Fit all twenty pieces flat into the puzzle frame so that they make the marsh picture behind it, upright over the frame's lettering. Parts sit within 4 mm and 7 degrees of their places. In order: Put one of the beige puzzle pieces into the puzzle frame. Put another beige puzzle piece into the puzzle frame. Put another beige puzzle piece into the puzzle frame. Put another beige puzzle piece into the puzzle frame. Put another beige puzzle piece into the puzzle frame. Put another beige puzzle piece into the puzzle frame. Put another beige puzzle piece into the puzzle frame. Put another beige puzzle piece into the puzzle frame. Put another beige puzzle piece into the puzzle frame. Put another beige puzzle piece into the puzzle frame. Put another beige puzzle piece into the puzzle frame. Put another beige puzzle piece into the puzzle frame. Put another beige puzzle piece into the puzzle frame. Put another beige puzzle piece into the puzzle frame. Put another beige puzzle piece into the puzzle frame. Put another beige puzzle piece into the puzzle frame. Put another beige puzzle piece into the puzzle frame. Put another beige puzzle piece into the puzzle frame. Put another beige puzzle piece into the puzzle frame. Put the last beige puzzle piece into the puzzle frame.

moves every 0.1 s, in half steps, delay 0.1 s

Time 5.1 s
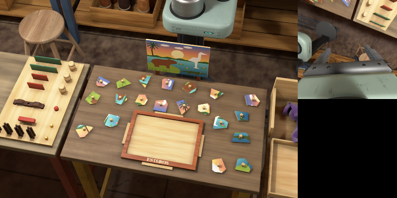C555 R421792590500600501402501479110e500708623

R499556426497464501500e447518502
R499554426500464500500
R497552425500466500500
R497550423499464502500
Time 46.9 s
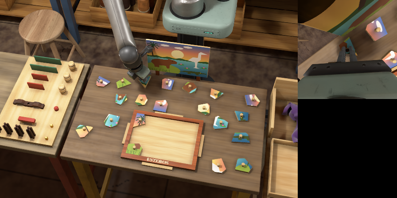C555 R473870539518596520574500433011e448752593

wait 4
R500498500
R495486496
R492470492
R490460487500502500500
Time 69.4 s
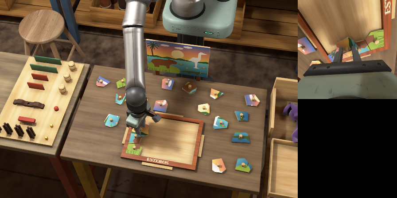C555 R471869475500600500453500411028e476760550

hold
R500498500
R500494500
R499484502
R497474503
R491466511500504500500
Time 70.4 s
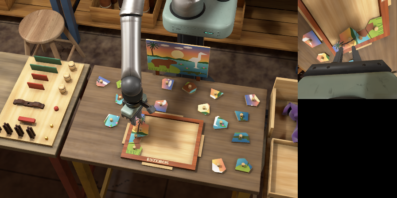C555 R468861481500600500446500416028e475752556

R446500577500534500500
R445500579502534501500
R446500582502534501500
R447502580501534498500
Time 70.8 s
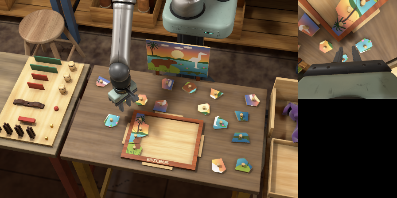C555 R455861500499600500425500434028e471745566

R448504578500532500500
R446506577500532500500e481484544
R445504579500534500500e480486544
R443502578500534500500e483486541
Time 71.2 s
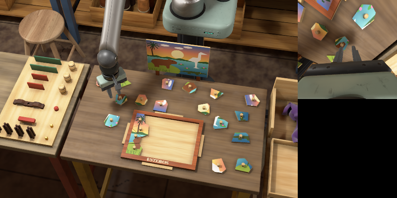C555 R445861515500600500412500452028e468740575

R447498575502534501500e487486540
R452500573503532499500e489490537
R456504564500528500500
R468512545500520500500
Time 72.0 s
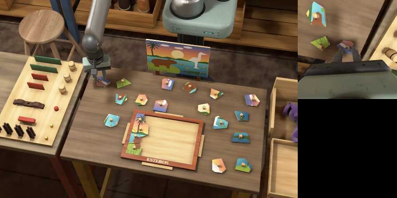C555 R428865538500600500401500487028e462738587

hold
hold
R500502500
R500506500
R500512500
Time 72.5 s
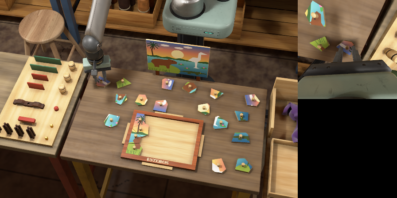C555 R428866538500600500401500487028e462738586

R502516501
R502518501
R502516501
R502512501
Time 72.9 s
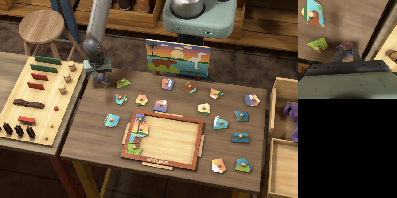C555 R428870538500600500401500487028e461740585

R500510500
R500506500
hold
hold
R500506500500500500496
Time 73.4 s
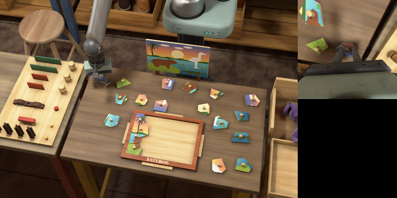C555 R428871538500600501401500487028e460741585

hold
hold
R500506500500500500496
hold
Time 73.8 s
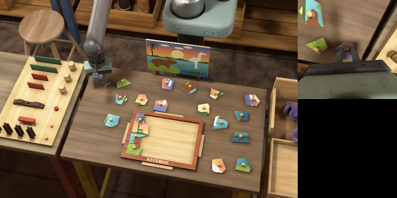C555 R428871538500600501401500487024e460741585

R498506499500500500496
hold
R498506499500500500496
hold
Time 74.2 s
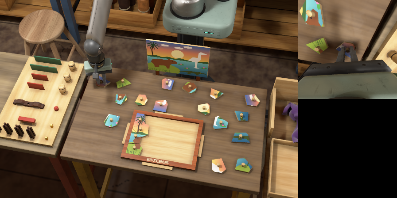C555 R428871538500600501401500486015e460741584

R500506500500500500497
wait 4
R500504500
R500500500
R500488500
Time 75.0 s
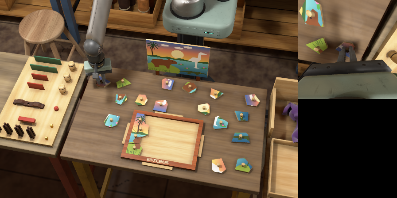C555 R428871538500600501401500486011e460741584

R499472497
R502460496
R508458490
R524466478500496500500
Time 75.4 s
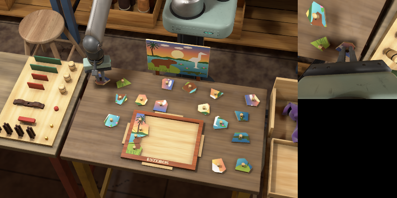C555 R429864538500600501401500487011e462738586

R542478461500492500500
R557488448500488500500
R565492438500488500500
R568498435500488500500
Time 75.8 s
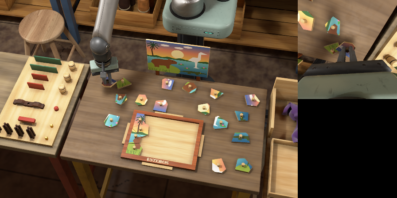C555 R439860529500600501402500480011e467735583

R568502435500486500500
R568502435500486500500
R569500433500486500500
R570500432500486500500
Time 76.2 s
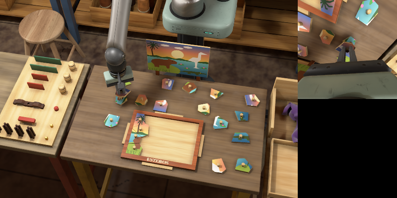C555 R454860514499600501405500470011e474735574

R568502435500488500500
R570500436500488500500
R572498432498486499500e522518462
R571500434498486499500e521520461
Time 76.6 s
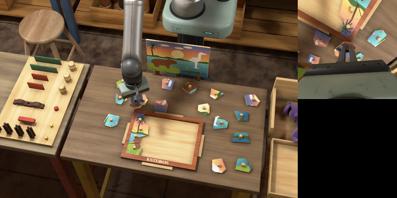C555 R470860500499600501408500461011e480738565

R567502439500488500500e523522460
R555506447500490500500
R541512459500492500500
R522518474500494500500
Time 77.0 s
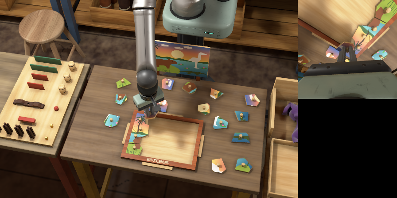C555 R483861488499600501412500453011e485742557

R510524487
R502522494
R501516498
R500508500
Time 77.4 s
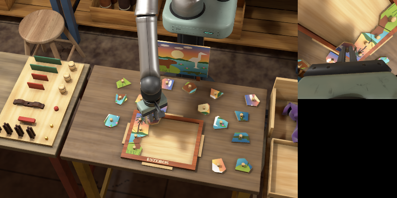C555 R485865485499600501413500451011e486747553

R500504500
hold
hold
R500502500
R503504499
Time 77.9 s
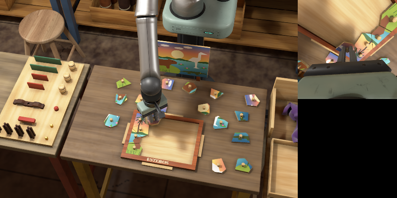C555 R485866485499600501413500451011e486747552

R503508499
R502510501
R500510500
R500510500
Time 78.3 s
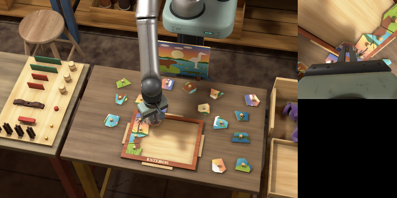C555 R486868485499600501413500451011e486748552

R497508501
R494504504
R491502505
R490502504
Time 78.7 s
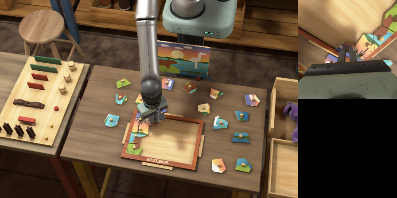C555 R485869485500600501413500451011e486749551

R492500503
R492500503
R493500501
R493500501
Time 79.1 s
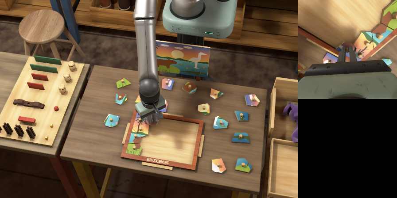C555 R483869486500600501413500451011e485749552

R495500502
R497500501
hold
hold
hold
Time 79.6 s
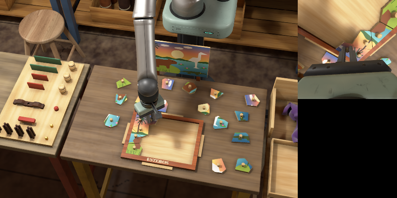C555 R482869486499600501413500451011e484749552

R500500500500500500517
hold
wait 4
R500498500
R501494498
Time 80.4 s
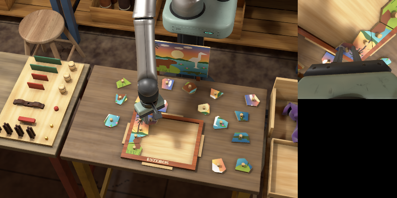C555 R482869486499600501413500451028e484749552

R498484499
R497474501
R495468511500502500500
R493470521500506500500
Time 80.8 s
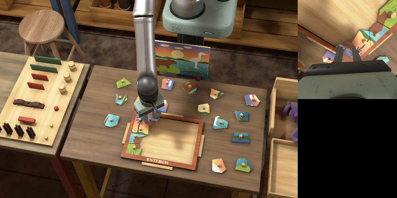C555 R482866486499600501413500451028e485747553

R487478542500512500500
R481488561500518500500
R474496574500522500500
R472502577501524498500
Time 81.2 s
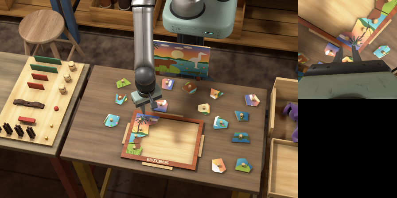C555 R479861495499600500409500459028e484740560

R474508574501522498500
R477510564500520500500
R486514544500514500500
R492518525502506501500
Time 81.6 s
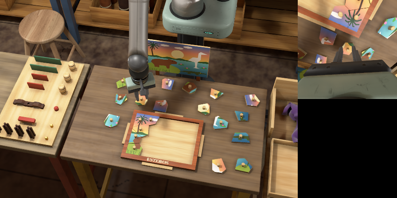C555 R474862509500600500404500473028e483734567

R495518511502502501500
R499514502
R501508498
hold
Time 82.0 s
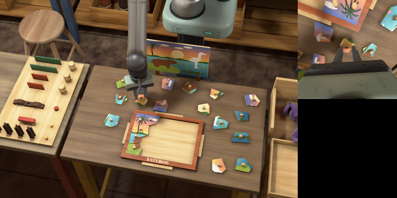C555 R472866514500600501402500478028e482734567

hold
hold
R501502498
R502504496
R502512494
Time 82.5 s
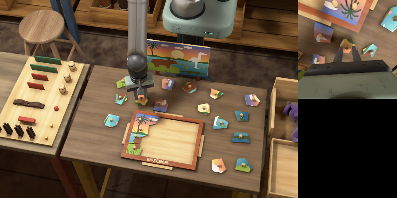C555 R472866513500600501403500478028e482735567

R502518494
R502518496
R501514498
R500508500
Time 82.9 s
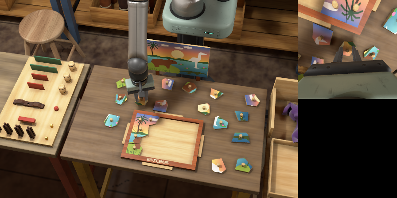C555 R473869512500600501403500478028e482737564

R499504502
hold
hold
hold
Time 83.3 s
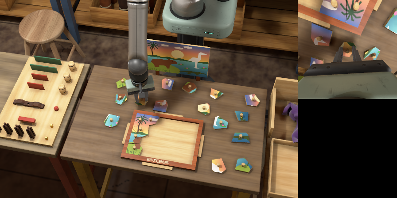C555 R473871513500600501403500478028e482738564

R502500501500500500496
hold
R500500500500500500496
hold
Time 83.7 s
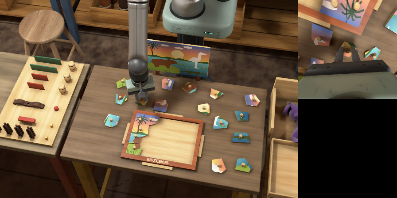C555 R473871513500600501403500478024e482738564

R500500500500500500496
hold
R500500500500500500496
hold
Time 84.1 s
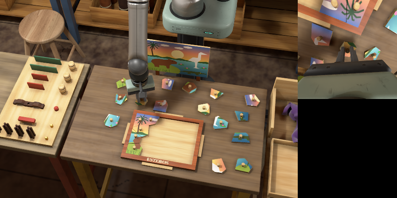C555 R473871513500600501403500478012e482738564

R500500500500500500497
hold
R500500500500500500497
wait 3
R500498500
R500496500
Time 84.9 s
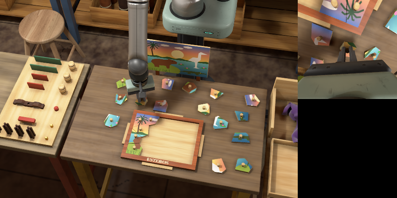C555 R473871513500600501403500478011e482738564

R500484500
R501472498
R501460498
R503456493
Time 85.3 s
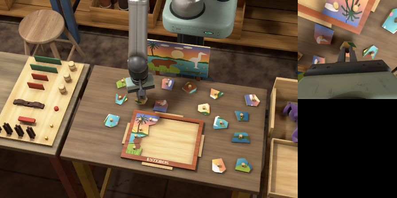C555 R473866512500600501403500478011e483736566

R508462475500494500500
R513474453500490500500
R517488433500486500500
R523496419500482500500
